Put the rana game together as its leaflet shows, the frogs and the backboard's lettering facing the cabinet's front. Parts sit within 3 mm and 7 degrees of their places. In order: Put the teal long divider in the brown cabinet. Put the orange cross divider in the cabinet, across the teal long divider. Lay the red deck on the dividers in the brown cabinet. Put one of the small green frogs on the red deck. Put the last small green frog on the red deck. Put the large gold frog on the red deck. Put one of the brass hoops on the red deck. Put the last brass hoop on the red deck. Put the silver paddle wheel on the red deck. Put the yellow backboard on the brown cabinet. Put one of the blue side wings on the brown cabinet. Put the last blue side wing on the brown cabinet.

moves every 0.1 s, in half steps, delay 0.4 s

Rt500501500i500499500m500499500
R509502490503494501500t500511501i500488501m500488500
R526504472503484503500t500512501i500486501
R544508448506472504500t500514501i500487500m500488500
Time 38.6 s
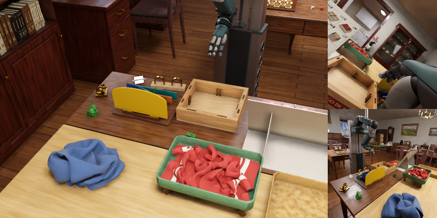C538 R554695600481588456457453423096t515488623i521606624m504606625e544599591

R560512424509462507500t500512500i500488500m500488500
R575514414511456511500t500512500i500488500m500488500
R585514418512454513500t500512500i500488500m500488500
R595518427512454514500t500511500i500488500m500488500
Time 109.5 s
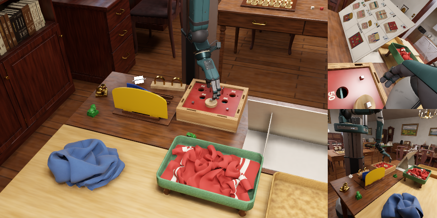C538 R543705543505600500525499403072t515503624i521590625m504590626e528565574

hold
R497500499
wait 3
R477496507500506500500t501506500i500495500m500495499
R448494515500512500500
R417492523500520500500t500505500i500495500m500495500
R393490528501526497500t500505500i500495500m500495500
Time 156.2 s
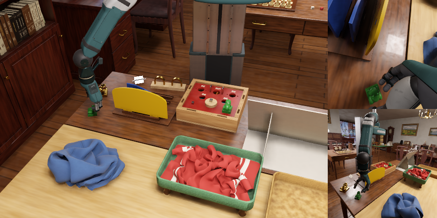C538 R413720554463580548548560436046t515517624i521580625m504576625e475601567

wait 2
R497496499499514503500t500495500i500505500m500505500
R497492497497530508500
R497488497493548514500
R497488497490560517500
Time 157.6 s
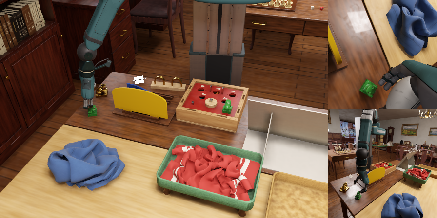C538 R412716554487583554483552416054t515513624i521581626m504581625e473588568

R496506506462570513500
R496508506462568513500
R497510508461562511500
R499514507463556511500
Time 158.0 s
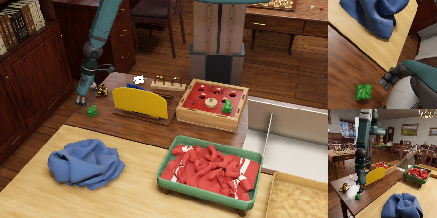C538 R411717553502592539437531429054t515513624i521581626m504581625e471585570

R500514506469544508500
R502512504479530506500
R501504502489514505500
hold
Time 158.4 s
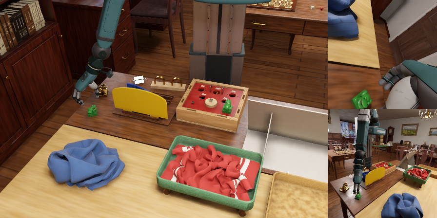C538 R410718554505599511408509462054t515513624i521581626m504581625e471585573

hold
R500500500500500500500
R500504500
R500520500
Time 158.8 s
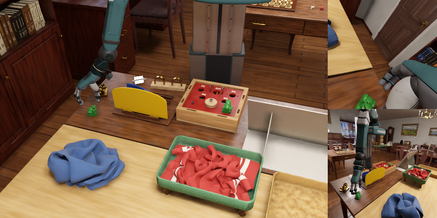C538 R410721554501600493401500483054t515513624i521581626m504581625e471587575

R502538499
R502550499
R502554499
R502552499
R502542499
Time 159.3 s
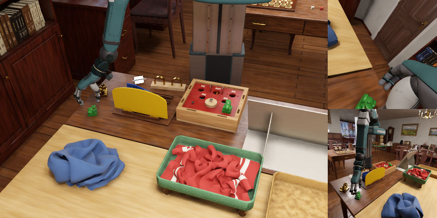C538 R410722554501600493401500484054t515513624i521581626m504581625e471589575

R500524500
R500508500
hold
hold
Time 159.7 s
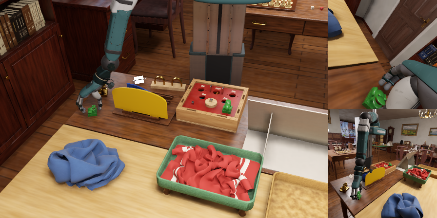C538 R410733554501600493401500483054t515513624i521581626m504581625e473600575

Rt500506500i500495500m500496501
hold
Rt500506500i500495500m500495500
Rt500504500i500495500m500495500
Rt500504500i500494500m500495500
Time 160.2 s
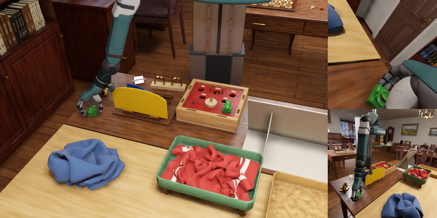C538 R410736553501600493401499483053t515513624i521581626m504581625e474604575

Ri500494500m500495500
Rt500498500i500499500m500495500
Rt500498500m500495500
Rm500495500
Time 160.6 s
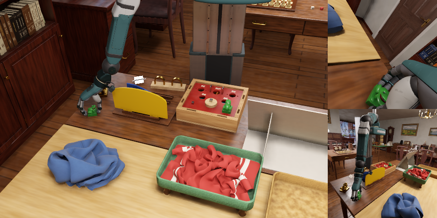C538 R410736554500600493401499483042t515519624i521575626m504577625e474604575

Rm500495500
Rt501507499i500495499m500499499
Rt501517497i499489498m500497499
Rt502526494i499484496m500493498
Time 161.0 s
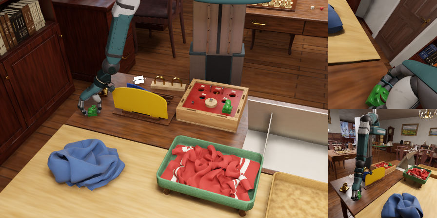C538 R410736554500600493401499483039t515518624i521572626m504572625e474604575

Rt502526493i499483495m500492497
R503502501t502526493i499482495m500490497
hold
hold
Ri500482495m500491498
